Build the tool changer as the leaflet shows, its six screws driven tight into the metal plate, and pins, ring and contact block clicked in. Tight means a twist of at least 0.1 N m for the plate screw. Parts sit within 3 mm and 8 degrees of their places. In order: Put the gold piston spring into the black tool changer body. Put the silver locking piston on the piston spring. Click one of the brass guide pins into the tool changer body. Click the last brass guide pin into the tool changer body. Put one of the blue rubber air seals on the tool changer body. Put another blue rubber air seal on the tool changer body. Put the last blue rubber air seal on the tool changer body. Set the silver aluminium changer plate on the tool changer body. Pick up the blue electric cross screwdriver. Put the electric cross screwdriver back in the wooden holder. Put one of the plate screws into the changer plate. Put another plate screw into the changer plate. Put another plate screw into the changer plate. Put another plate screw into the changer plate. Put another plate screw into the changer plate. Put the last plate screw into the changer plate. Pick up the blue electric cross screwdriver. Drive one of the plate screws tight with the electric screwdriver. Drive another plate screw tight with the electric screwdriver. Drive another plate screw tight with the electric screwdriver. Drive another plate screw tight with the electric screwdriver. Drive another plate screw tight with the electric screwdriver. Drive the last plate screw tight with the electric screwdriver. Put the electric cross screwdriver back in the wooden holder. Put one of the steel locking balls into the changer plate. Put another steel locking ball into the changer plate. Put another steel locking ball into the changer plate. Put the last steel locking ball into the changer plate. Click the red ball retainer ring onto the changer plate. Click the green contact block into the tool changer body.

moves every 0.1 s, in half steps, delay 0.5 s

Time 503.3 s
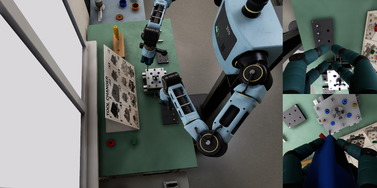C566 R503756416494600504462502408018t520484629i519518630m481516630r481483630e533704484 L530764355500600496400500502003t519510631i519490631m481491631r481510631e561700287

hold
hold
hold
hold
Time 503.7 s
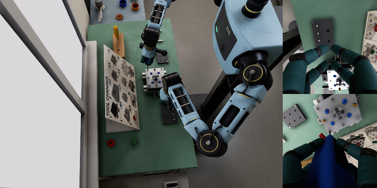C566 R503756416494600504462502408018t520484629i519518630m481516630r481483630e533704484 L530764355500600496400500502003t519510631i519490631m481491631r481510631e561700287

hold
hold
R500508503
R502510504497502500500
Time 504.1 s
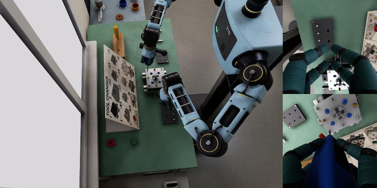C566 R503756416494600505462502407018t520484629i519518630m481516630r481483630e533704484 L530764355500600496400500502003t519510631i519490631m481491631r481510631e561700287

hold
hold
R500508503
hold
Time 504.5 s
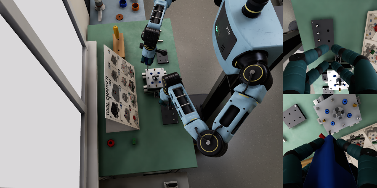C566 R504756416494600505462502407018t520484629i519518630m481516630r481483630e533704484 L530764355500600496400500502003t519510631i519490631m481491631r481510631e561700287

hold
hold
R503508502
hold
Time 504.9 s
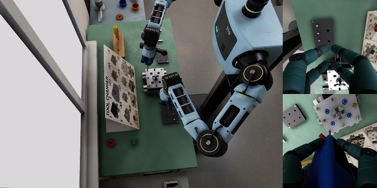C566 R504756416494600504462501407018t520484629i519518630m481516630r481483630e533704484 L530764355500600496400500502003t519510631i519490631m481491631r481510631e561700287

R502510504
hold
hold
hold
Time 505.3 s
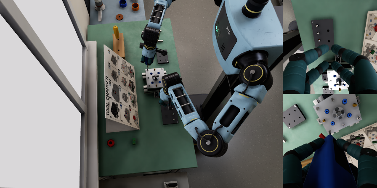C566 R503756416494600504462501407018t520483629i519518630m481517630r481483630e533704484 L530764355500600496400500502003t519510631i519490631m481491631r481510631e561700287

hold
hold
hold
hold
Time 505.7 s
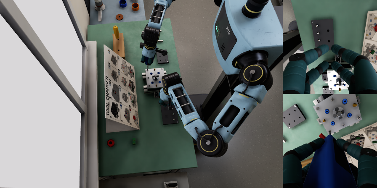C566 R504756416494600504462501407018t520484629i519518630m481517630r481483630e533704484 L530764355500600496400500502003t519510631i519490631m481491631r481510631e561700287

hold
hold
hold
hold
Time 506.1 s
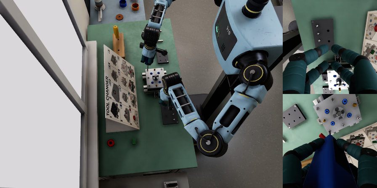C566 R504756417494600503462501407018t520484629i519518630m481517630r481483630e533704484 L530764355500600496400500502003t519510631i519490631m481491631r481510631e561700287

hold
hold
hold
hold
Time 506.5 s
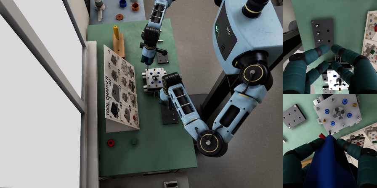C566 R504756417494600503462501408018t520484629i519518630m481517630r481483630e533704484 L530764355500600496400500502003t519510631i519490631m481491631r481510631e561700287

R502506504
hold
hold
hold
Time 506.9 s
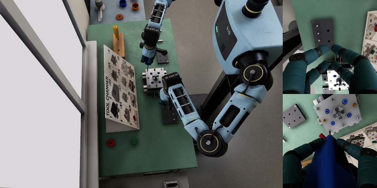C566 R504756417494600503462501408018t520484629i519518630m481517630r481483630e533704484 L530764355500600496400500502003t519510631i519490631m481491631r481510631e561700287

hold
hold
hold
hold
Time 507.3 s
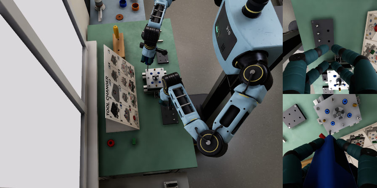C566 R504756417494600503462501408018t520484629i519518630m481517630r481483630e534704485 L530764355500600496400500502003t519510631i519490631m481491631r481510631e561700287

hold
hold
R500508503
R502510501
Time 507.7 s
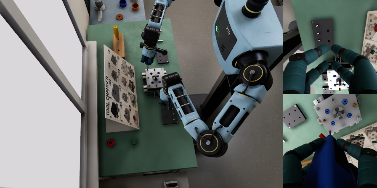C566 R504756417494600503462501407018t520484629i519518630m481517630r481483630e534704485 L530764355500600496400500502003t519510631i519490631m481491631r481510631e561700287

hold
hold
hold
R502508504
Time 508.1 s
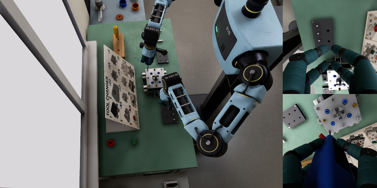C566 R504756417494600503462501407018t520484629i519518630m481517630r481483630e534704485 L530764355500600496400500502003t519510631i519490631m481491631r481510631e561700287

R502498501500500500500
hold
hold
hold
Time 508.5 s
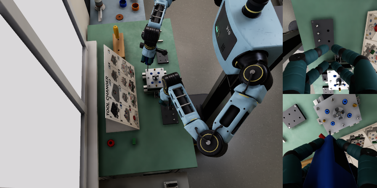C566 R504756417494600504462501407018t520484629i519518630m481516630r481483630e533704485 L530764355500600496400500502003t519510631i519490631m481491631r481510631e561700287

hold
R504496501
hold
hold
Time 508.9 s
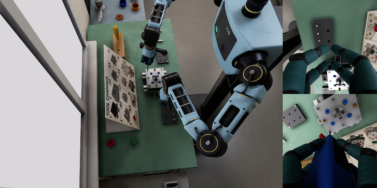C566 R504756417494600504463501407018t520484629i519518630m481517630r481483630e533704485 L530764355501600496400501502003t519510631i519490631m481491631r481510631e561700287

hold
hold
hold
hold
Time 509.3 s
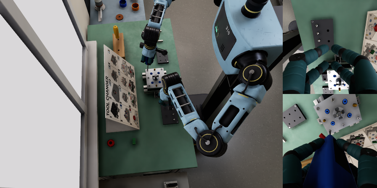C566 R504756417494600504462501407018t520484629i519518630m481517630r481483630e534704485 L530764355500600496400501502003t519510631i519490631m481491631r481510631e561700287

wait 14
R503498500
R502500501498500499500
R499502504497500498500
R498504506495500496500
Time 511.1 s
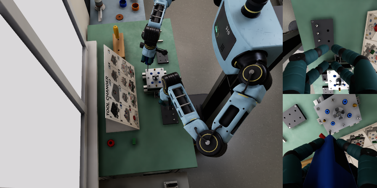C566 R504756417494600504462501407018t520484629i519518630m481517630r481483630e534704485 L530764355500600496400501502003t519510631i519490631m481491631r481510631e561700287

R497504510494498495500
R494502508495498494500
R494502508495500494500
R496502505496500495500
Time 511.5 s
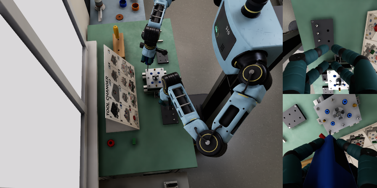C566 R504756417495600503462501407018t520484629i519518630m481517630r481483630e534704485 L530764355500600496400501502003t519510631i519490631m481491631r481510631e561700287

R500504507495500496500
R501502506
hold
R503502502
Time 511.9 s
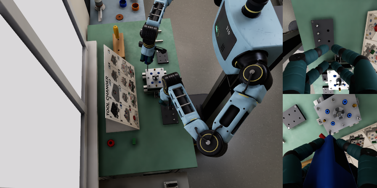C566 R502756418498600500463499407018t520484629i519518630m481517630r481483630e534704486 L530764355500600496400500502003t519510631i519490631m481491631r481510631e561700287

hold
hold
R502498501
R502494501
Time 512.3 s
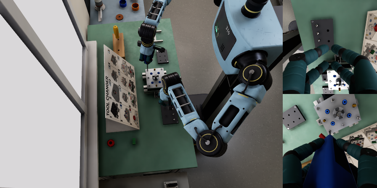C566 R502756419499600498463498407018t520484629i519518630m481517630r481483630e535704487 L530764355500600496400501502003t519510631i519490631m481491631r481510631e561700287

R502482501
R503472500
R506466492
R508472483500502500500
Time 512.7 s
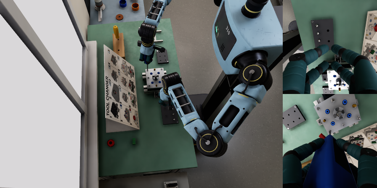C566 R502756419499600498463498407018t520483629i519518630m481517630r481483630e535704487 L530764355500600496400501502003t519510631i519490631m481491631r481510631e561700287

R508480473
R505488466
R505494464
R503496462
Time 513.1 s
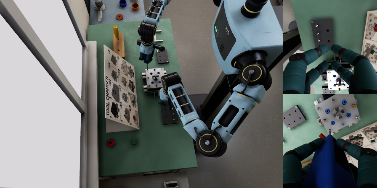C566 R502753418499600498463498407018t520484629i519518630m481517630r481483630e534703487 L530764355500600496400501502003t519510631i519490631m481491631r481510631e561700287

R502498464500502500500
R504500465
R505502474
R504504481
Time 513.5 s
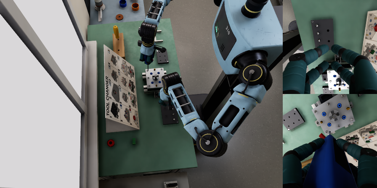C566 R503751413499600498462498407018t520484629i519518630m481517630r481483630e532703483 L530764355501600496400501502003t519510631i519490631m481491631r481510631e561700287

R503504490
R503502492
hold
hold
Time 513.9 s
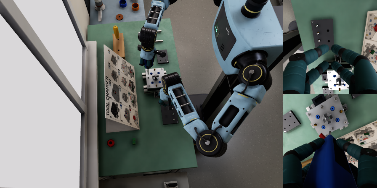C566 R503751407500600498462498408018t520484629i519518630m481517630r481483630e530704477 L530764355500600496400501502003t519510631i519490631m481491631r481510631e561700287

hold
R503498502
hold
hold
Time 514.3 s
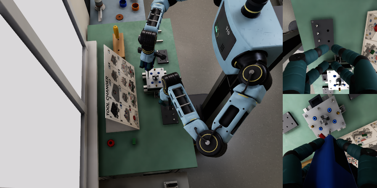C566 R503752405499600498461498408018t520484629i519518630m481517630r481483630e530705476 L530764355500600496400501502003t519510631i519490631m481491631r481510631e561700287

hold
hold
hold
hold
R503496500
hold
hold
R502496501
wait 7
